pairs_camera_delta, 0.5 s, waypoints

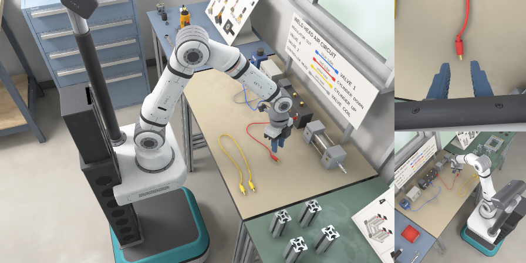R 315 59 1239, 13 75 65, 75 -50 42, 28. Base. Camera 1059, -1 -66 -76

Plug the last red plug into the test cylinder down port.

position x=+0 y=+43 z=+49 rotation rx=-0.2 ry=+0.6 rz=+0.2
